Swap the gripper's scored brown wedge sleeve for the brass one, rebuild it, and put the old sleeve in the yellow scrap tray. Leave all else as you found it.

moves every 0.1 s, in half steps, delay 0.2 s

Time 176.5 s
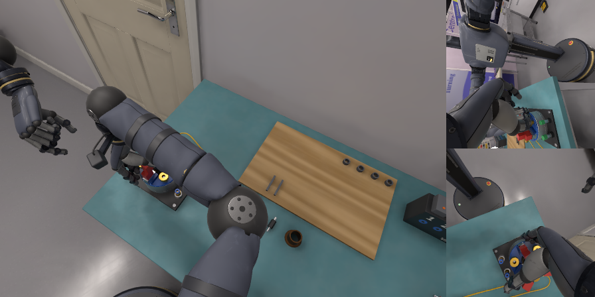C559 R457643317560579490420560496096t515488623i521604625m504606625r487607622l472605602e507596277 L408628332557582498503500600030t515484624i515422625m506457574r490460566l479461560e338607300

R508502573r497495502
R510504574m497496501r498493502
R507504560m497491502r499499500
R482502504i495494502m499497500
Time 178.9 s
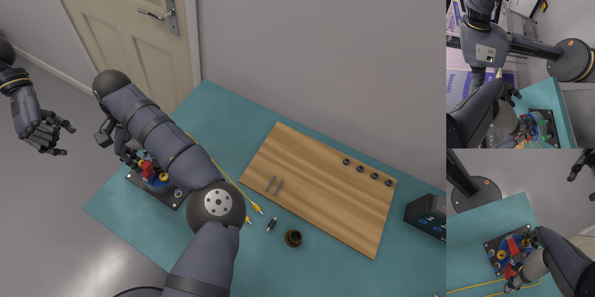C559 R457643330560580489420559495096t515487623i524609623m505609625r488607621l472605602e495595280 L408628332557582499503500600030t515484624i515422625m506457574r490460566l479461560e338607300

R461498436
R487498405e576502484
R525500413r500500499
R535500470
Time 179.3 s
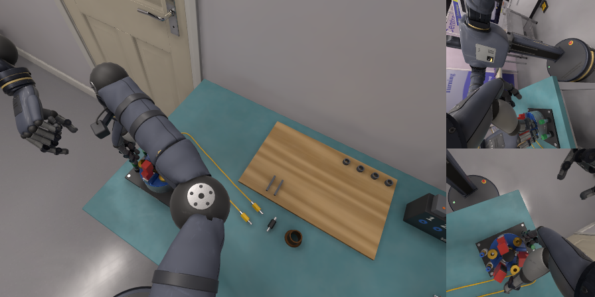C559 R452643327560579490420560496096t515488623i521606624m504606625r487607622l472605602e500595279 L408628332557582498503500600030t515484624i515422625m506457574r490460566l479461560e338607300

R523502532
R508500564
R504500575r497496502
R506502574m497498501r498495502
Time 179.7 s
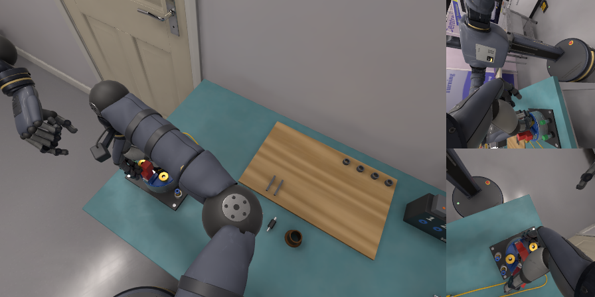C559 R457643323560580490420559495096t515488623i521606624m505606625r490612619l472605602e502595278 L409628331557582499503500600030t515484624i515422625m506457574r490460566l479461560e338607300

R504502559m497494502r500499501
R483502501
R462500438
R487498405m500501500e577506486
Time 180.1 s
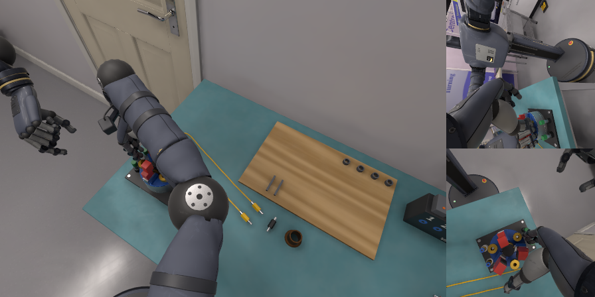C559 R457643336560579489420560496096t515488623i521606624m504606625r487606622l472605602e492595281 L408628332557582498503500600030t515484624i515422625m506457574r490460566l479461560e338607300

R524498411m500501500e591502478
R535500470
R523502533
R508500564
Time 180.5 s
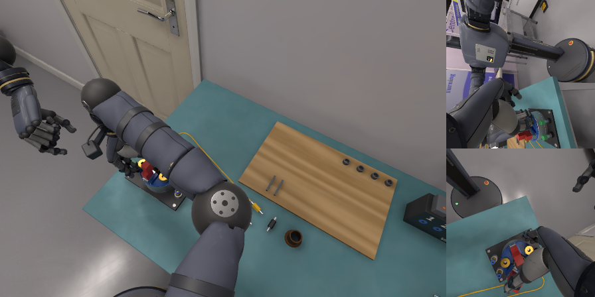C559 R456643318560579491420560496096t515488623i521606624m504606626r488607622l472605602e506596277 L408628332557582499503500600030t515484624i515422625m506457574r490460566l479461560e338607300

R503500573r497496501
R506500574r497494501
R508500568502510499500m497493501r499499500
R500498550502540499500m499498500
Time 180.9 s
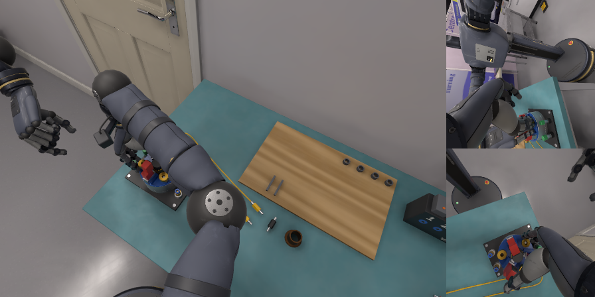C559 R457643330560580489420560495096t515488623i524609623m505610625r488607622l472605602e495595280 L408628332557582499503500600030t515484624i515422625m506457574r490460566l479461560e338607300

R487496530502574499500
R483492516502590499500m500501500
R487492510502592499500e498490501
R492494508502592499500m501500500
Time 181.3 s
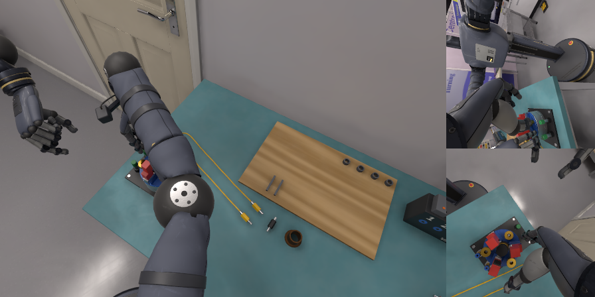C559 R456642339552579468424560525096t515488623i521606624m503606625r487606621l472605602e485594281 L408628332557582498503500600030t515484624i515422625m506457574r490460566l479461560e338607300

R496494506502594499500
R495498502500594500500
R496498500500592500500
R497500497500592500500e556502489
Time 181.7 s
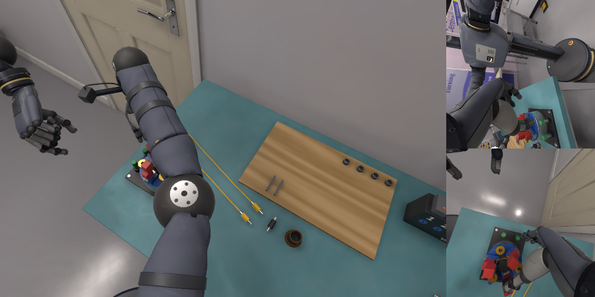C559 R452641339520580443458560569096t515488623i521606624m504606625r487606621l472605602e491594281 L408628332557582498503500600030t515484624i515422625m506457574r490460566l479461560e338607300

R499504492500592500500
R501504487498584501500
R503504486498572501500e546504486
R501504488500552500500e535498489
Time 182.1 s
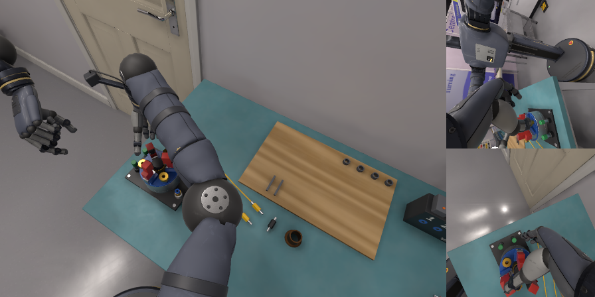C559 R450641338480580443511559580096t515488623i521606624m504606625r487606621l472605602e503595278 L408628332557582498503500600030t515484624i515422625m506457574r490460566l479461560e338606300

R499502492500532500500
R498500496500514500500
hold
hold
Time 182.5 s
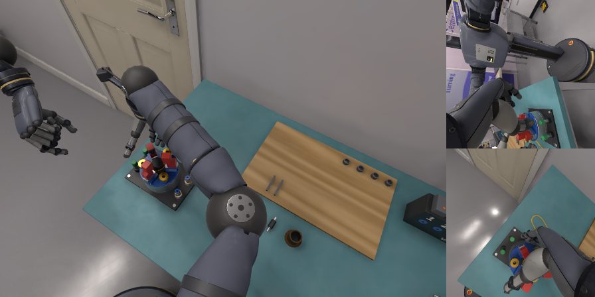C559 R450642336462580453537560572096t515488623i521606624m504606625r487606621l472605602e508595276 L408628332557582498503500600030t515484624i515422625m506457574r490460566l479461560e338607300

R521500482
R543500464
R556500458
R561500460r498498501
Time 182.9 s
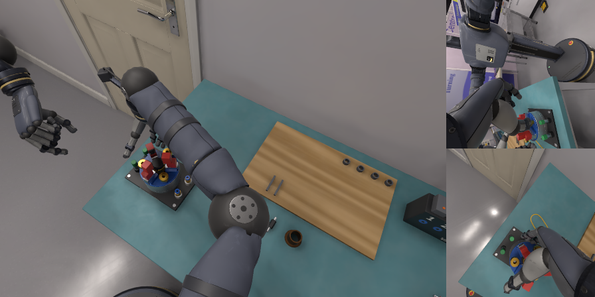C559 R452642334462580454537559572096t515488623i521606624m504606625r488607621l472605602e514595274 L408628332557582498503500600030t515484624i515422625m506457574r490460566l479461560e338607300

R560502458496502500500r497492503
R551502467m494491502r499497501
R512502512r499499500e490496507
R464500564i498495502m500499500r500501500e427492538
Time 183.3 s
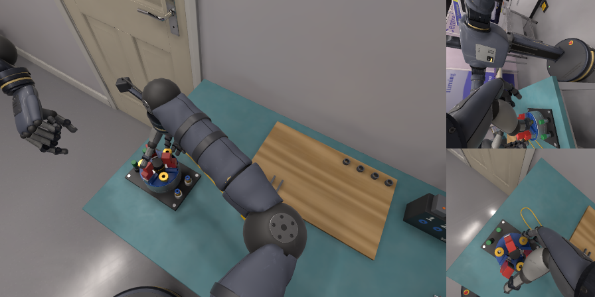C559 R464642327461580454537559572096t515487623i524612622m505608625r488606622l472605602e526596267 L408628332557582498503500600030t515484624i515422625m506457574r490460566l479461560e338607300

R422500560i500499500r500501500e411494546
R406502526m501501500e425494533
R456500489m500501500
R520498465
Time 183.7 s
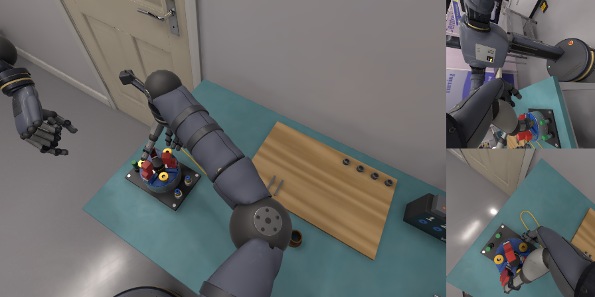C559 R455642336461579453537560571096t515488623i520603625m504606625r488607622l472605602e511595275 L408628332557582498503500600030t515484624i515422625m506457574r490460566l479461560e338607300

R557498460
R566502460r497497501
R562502458r497491503
R553502466i499504499m496491503r498497501
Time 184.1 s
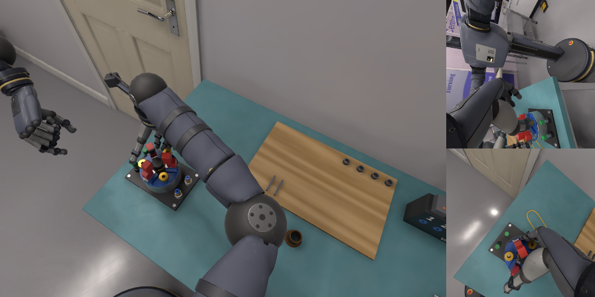C559 R458642331461580454536559572096t515487623i521601626m509612624r489612620l472605602e521595271 L408628332557582498503500600030t515484624i515422625m506457574r490460566l479461560e338607300

R516504511i495497501m498494502r499500500
R466502558i496495502m499499500
R423502558i499499500e410492548
R406502526e427492532
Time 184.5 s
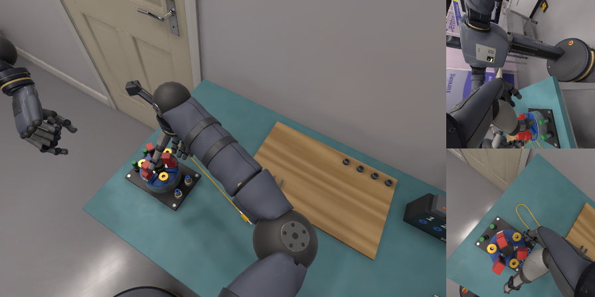C559 R465642330461580454537560572096t515487623i522606624m504605626r487606622l472605602e519596271 L409627331557582499503500600030t515484624i515422625m506457574r490460566l479461560e338607300

R456500489e484498507
R522496464e538500483
R559496459e565500469
R566502460r498497501
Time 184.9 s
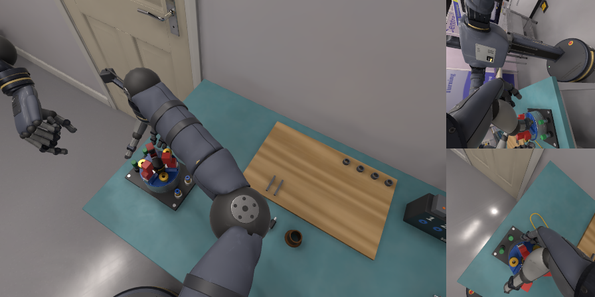C559 R452643334462579453537560571096t515488623i520601626m503606625r488607621l472605602e514595274 L407628332557582498503500600030t515484624i515422625m506457574r490460566l479461560e338607300

R560504458r497491503
R551504467m497491503r499497501
R516504511i495497501m499494502r499500500
R468500556i496495502m500499500
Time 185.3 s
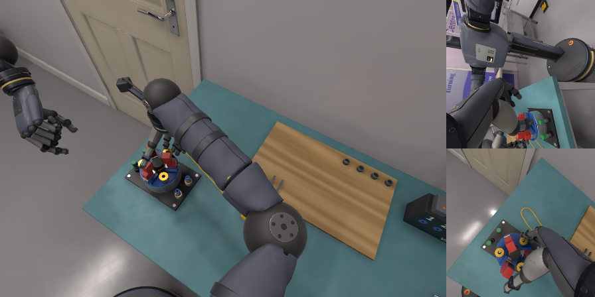C559 R464642328461580455536558573096t515488623i526611622m504608625r488606622l472605602e526596268 L408628333557582498503500600030t515484624i515422625m506457574r490460566l479461560e338607300

R423500558
R405502527i499502499
R454500490i501502499m500501500e484496507
R522498464e541496484
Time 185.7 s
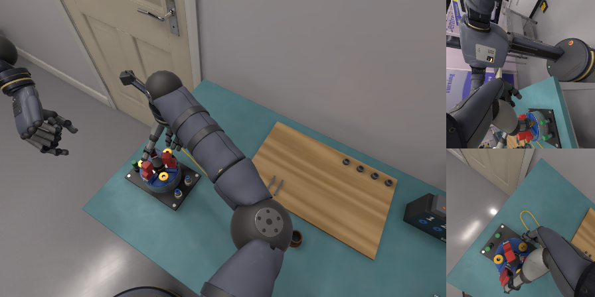C559 R455643336461579453537560571096t515488623i520604625m504606625r488607621l472605602e511596275 L408628332557582498503500600030t515484624i515422625m506457574r490460566l479461560e338607300

R559498459e565500469
R566502460r498497501e564504468
R561502460r497491503e559504465
R551502467m496491502r498497501e545502474
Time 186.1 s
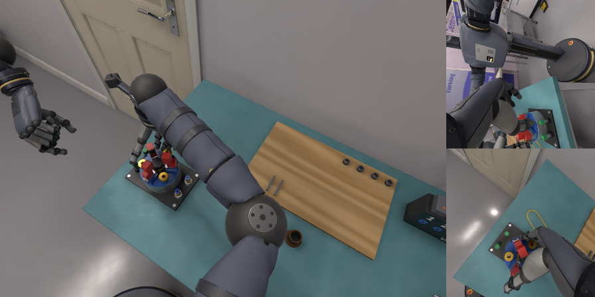C559 R458642331461580454536559572096t515487623i521602626m509612624r489612620l472605602e521595271 L408628332557582498503500600030t515484624i515422625m506457574r490460566l479461560e338607300

R515504509i495497501m498493501
R468502556i496495502m499499500r499501500
R423500558i498500500
R405502528i499502499
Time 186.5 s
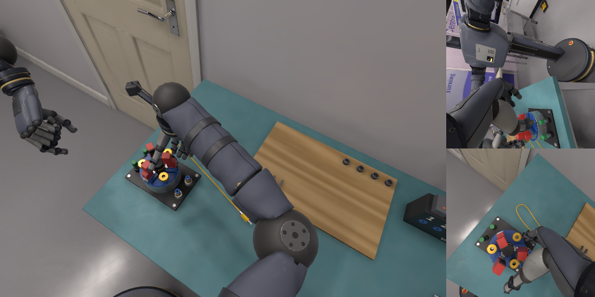C559 R465643330461580454537559572096t515488623i521604625m504605625r487606622l472605602e519596271 L409627331557582499503500600030t515484624i515422625m506457574r490460566l479461560e338607300

R454500490i501502499
R520498465
R559498459e567500469
R566502460r498497501e566496467
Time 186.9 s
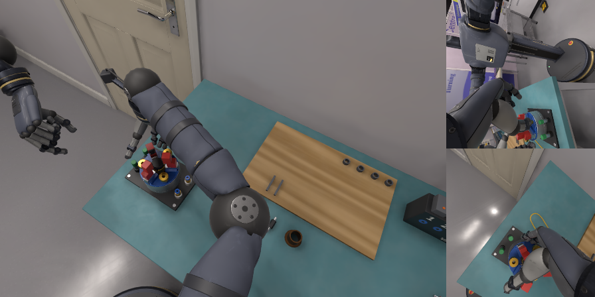C559 R452643334462579453537560571096t515487623i520602625m504606625r488607621l472605602e514596274 L407628332557582498503500600030t515484624i515422625m506457574r490460566l479461560e338607300

R561502460r497491503
R551502467m495491503r499497501
R515504509i495497501m498494502r499500500
R468502556i496495502m500499500
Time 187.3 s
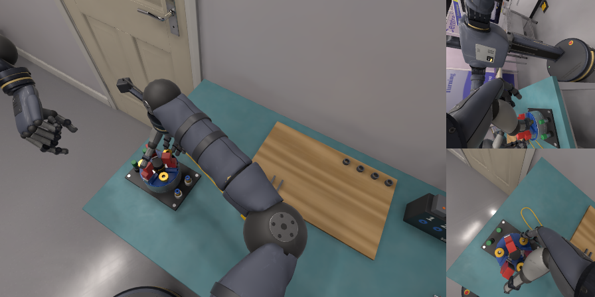C559 R464642328461580455536559573096t515487623i526610622m504608625r488606621l472605602e526596268 L408628333557582498503500600030t515484624i515422625m506457574r490460566l479461560e338607300

R423500558
R405502528i499502499
R454500490i501502499
R520498465
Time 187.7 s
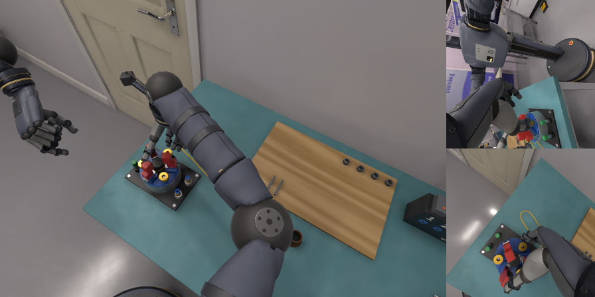C559 R455643336461579453537560571096t515488623i520604625m504606625r487607621l472605602e511596275 L408628332557582498503500600030t515484624i515422625m506457574r490460566l479461560e338607300

R559498459e566498471
R566502460r498497501e566496467
R563502459r497491503
R551502467m496491503r498497501
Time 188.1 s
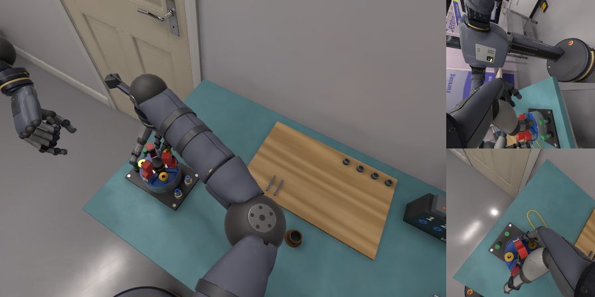C559 R458643331461580454536559572096t515487623i521602626m509612624r489612620l472605602e521596271 L408628332557582498503500600030t515484624i515422625m506457574r490460566l479461560e338607300

R515504509i495497501m498494502r499500500
R468502557i496496501m499499500
R421500559
R402502530m500501500
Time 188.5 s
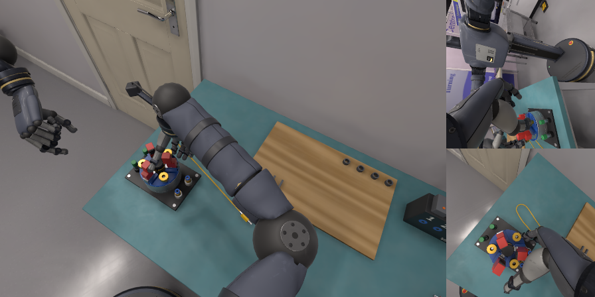C559 R465643330461580454537559571096t515488623i521604625m504605626r487606621l472605602e519596271 L409627331557582499503500600030t515484624i515422625m506457574r490460566l479461560e338607300

R433500507i501504499
hold
R503498497
hold
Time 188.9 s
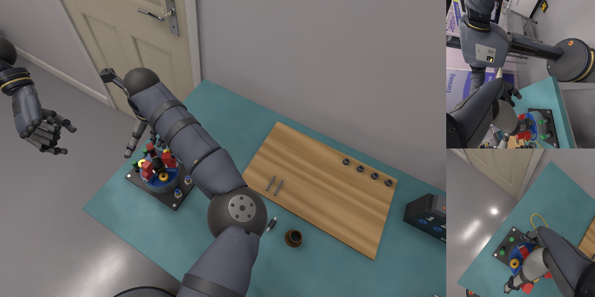C559 R449643336462579453537560571096t515487623i520603625m504606626r488607621l472605602e508596276 L408628332557582498503500600030t515484624i515422625m506457574r490460566l479461560e338607300

hold
hold
hold
R500498500
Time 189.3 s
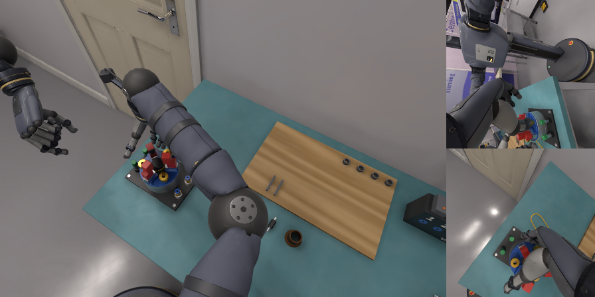C559 R450643336461579453537560571096t515487623i521605624m504606626r488607621l472605602e508596276 L408628332557582498503500600030t515484624i515422625m506457574r490460566l479461560e338607300

hold
R498500501
hold
hold
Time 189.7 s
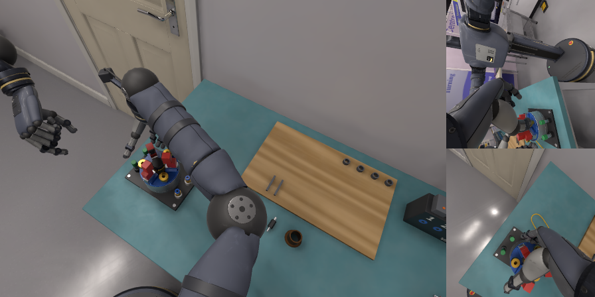C559 R450643336461579453537560571096t515487623i521605624m504606626r488607621l472605602e508596277 L408628332557582498503500600030t515484624i515422625m506457574r490460566l479461560e338607300

R523498483e532496488
R545498469e558496477
R558498464e566500471
R562500462e563502468
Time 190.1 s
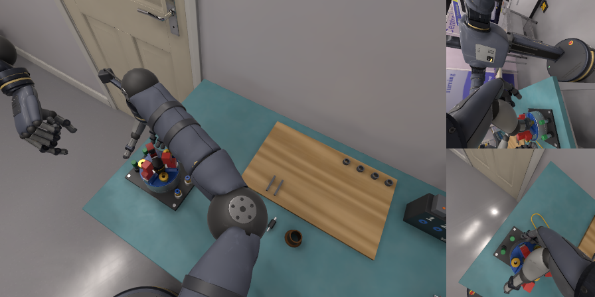C559 R452643334461579453537560571096t515487623i521605624m504606626r488607621l472605602e514595274 L408628332557582498503500600030t515484624i515422625m506457574r490460566l479461560e338606300

R559502461r497494503
R550502469m497493501r499498501
R511502515m499497500
R464500564i498496501r500501500
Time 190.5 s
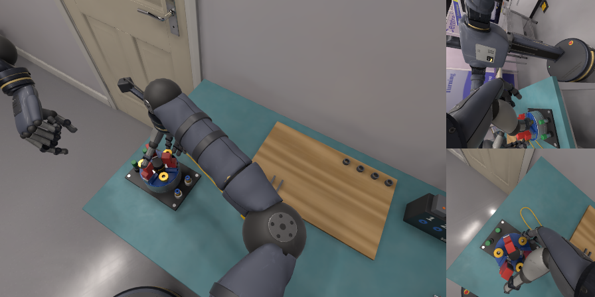C559 R464643328461580454537559572096t515488623i524611622m504607625r487607622l472605602e526596268 L408628332557582498503500600030t515484624i515422625m506457574r490460566l479461560e338607300

R422502560i500499500m500501500r500501500
R406502526
R455500487
R522496464i500501500e541496484
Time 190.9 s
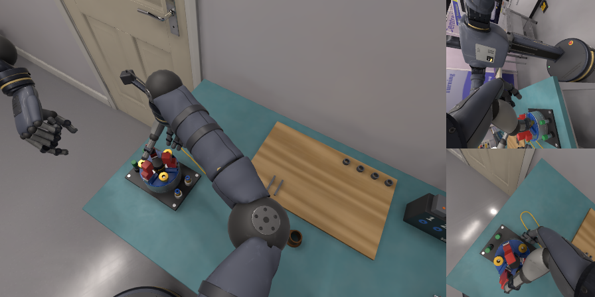C559 R455643337461579452537560571096t515488623i521605624m504606625r487607622l472605602e510596276 L408628332557582498503500600030t515484624i515422625m506457574r490460566l479461560e338607300

R557498460e566496471
R564500461e564500468
R559502461r497493502e560504467
R553502471m494492502e545502474
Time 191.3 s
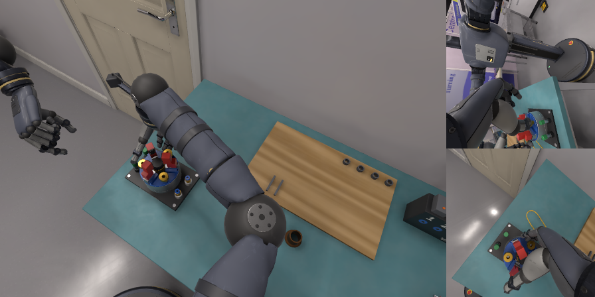C559 R458643331461580454536559572096t515488623i521606624m509611624r488611621l472605602e520596271 L408628332557582498503500600030t515484624i515422625m506457574r490460566l479461560e338607300

R515502515i496495502m498495501r500499500
R468500562i497495502m499499500r500501500
R421502559i499498500
R405502526i500499500m500501500
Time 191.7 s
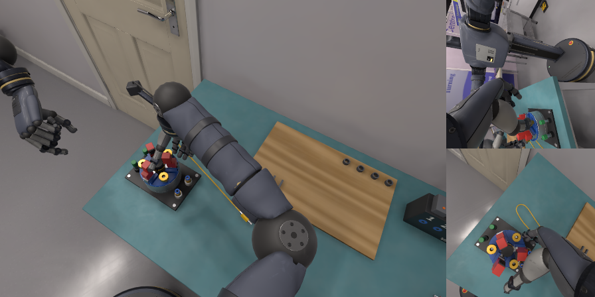C559 R465643331461579454537560571096t515488623i521606624m504606625r487606622l472605602e519596272 L409627331557582499503500600030t515484624i515422625m506457574r490460566l479461560e338607300

R456498489i501501500
R522496464
R559498459e566498471
R562502462e564496468
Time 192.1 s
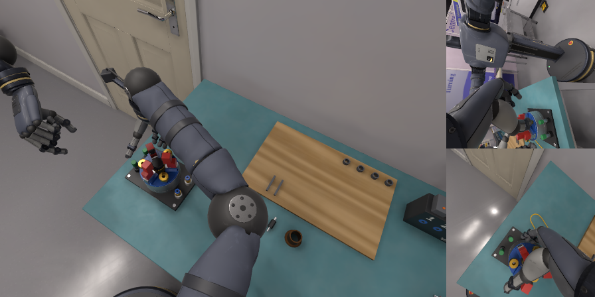C559 R452643335462579453537560571096t515488623i521606624m503607625r487607622l472605602e513596274 L407628332557582498503500600030t515484624i515422625m506457574r490460566l479461560e338607300

R555502465m498499500r497493502
R547502467m495492502
R534500474m498494501r500499500
R522500481i495493503m499499500r500501500
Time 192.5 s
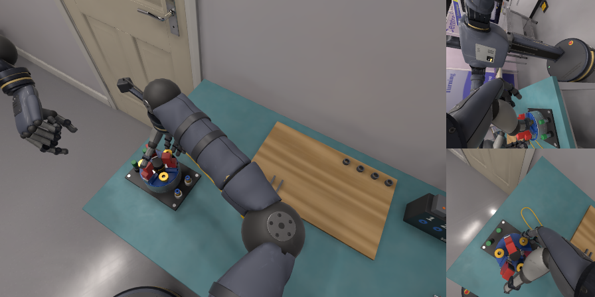C559 R463643328461580454536559572096t515487623i526611622m504608625r487607622l472605602e525596268 L408628332557582498503500600030t515484624i515422625m506457574r490460566l479461560e338607300

Rm500501500
Ri499500500
Ri501502499
hold
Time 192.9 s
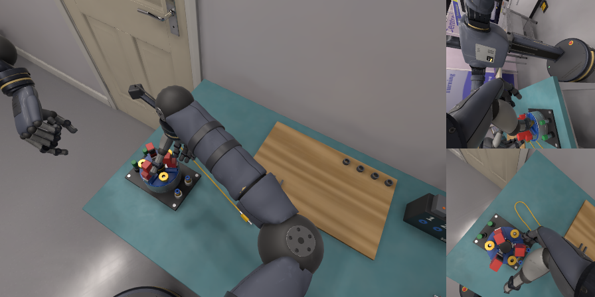C559 R467643325461579453537560571096t515488623i520604625m503606625r487607622l472605602e527596266 L408628332557582498503500600030t515484624i515422625m506457574r490460566l479461560e338607300

hold
hold
R502500499
R502498499
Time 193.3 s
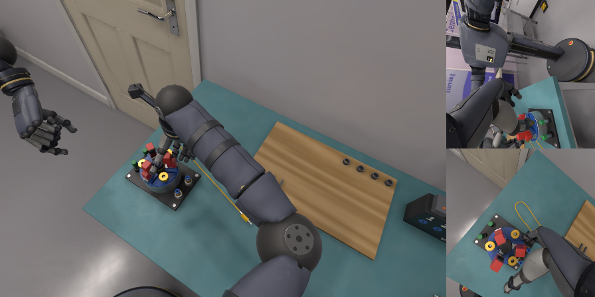C559 R467643325461579453537560571096t515487623i521602625m504606625r487607622l472605602e527596267 L408628332557582498503500600030t515484624i515422625m506457574r490460566l479461560e338607300

hold
R502498499
R502500499
hold
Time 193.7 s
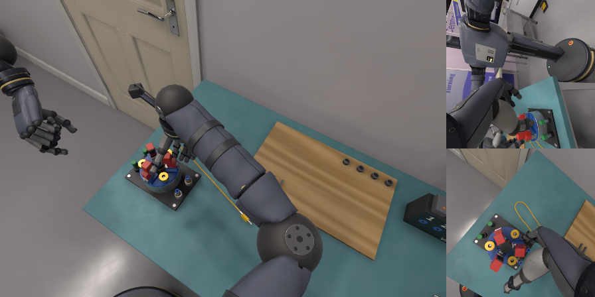C559 R467643325461579453537560571096t515487623i521602626m504606625r487607622l472605602e527596266 L408628332557582498503500600030t515484624i515422625m506457574r490460566l479461560e338607300

R504490509t500508502i500494500m500492500r500491500l500494503
R513474525t500512502i500491500m500488500r500488500l500491505
R520446531t500513501i500490500m500488500r500488500
R524416525502498499500t500511500i500491499m500488500r500488500l501494503
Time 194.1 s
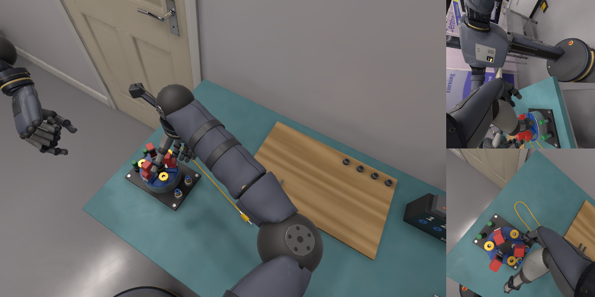C559 R468641327461579453537560571092t515492624i521598626m504601625r487601622l472601604e526595267 L408628332557582498503500600030t515484624i515422625m506457574r490460566l479461560e338607300

R542426501509494496500t500509499i500490499m500488500r500488500l501490503
R573472466516486493500t500510500i500489500m500488500r500488500l500489502e567484449
R599514442520482491500t500510500i500494500m500495500r500495500e596506421
R607528436522480490500t500504500i500495500m500495500r500495500l500495500e600518404
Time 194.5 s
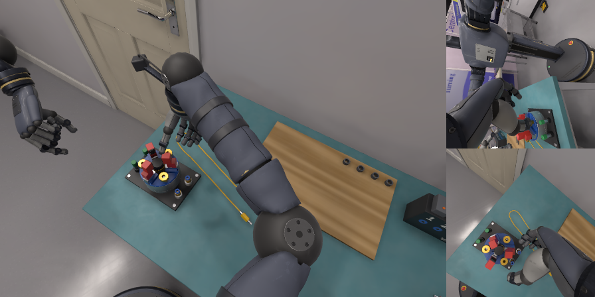C559 R476627329464582455536556575063t515507624i521584625m504585625r487585622l473589609e531589263 L408628332557582498503500600030t515484624i515422625m506457574r490460566l479461560e338607300

R603532435522480490500t500503500m500496500l500496500e590522397
R599532437522480490500t500499500i500499500m500499500e578520394
R599534437522480490500t500505500i500497500m500499500l500498500
R601532436522480490500t500502500i501500500
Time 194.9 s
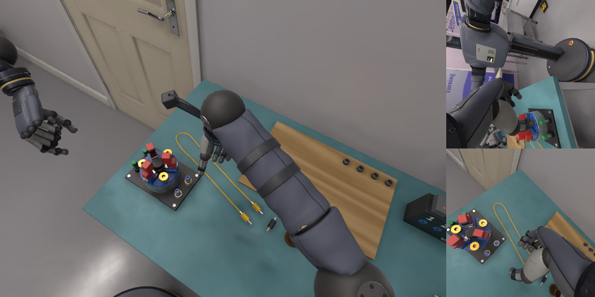C559 R499634316477591466527540588050t515514625i521578625m504578625r487579622l472581609e551593241 L409628332557582498503500600030t515484624i515422625m506457574r490460566l479461560e338607300

R603532435520480491500t500504500i500498500m500498500
R603532435520480491500t499500500i500501500m500499500
R601534436522480490500t500499500
R598534435522480490500t500499500
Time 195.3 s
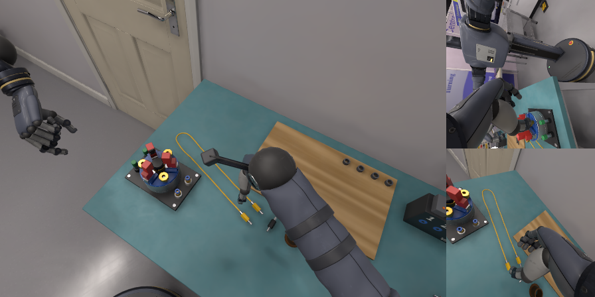C559 R521641302488597479515523596045t515517625i521576625m504578625r487579622l472580609e561597214 L408628332557582498503500600030t515484624i515422625m506457574r490460566l479461560e338607300

R599534437522482490500
R595538439522482490500
R575546452516486493500
R542552475507492497500
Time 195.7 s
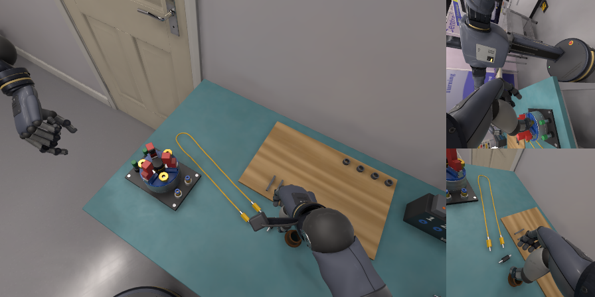C559 R543649289497600494502506600046t515516625i521577625m504577625r487579622l472580609e561597186 L408628332557582498503500600030t515484624i515422625m506457574r490460566l479461560e338607300

R515542494
R502520499500500500500
hold
hold
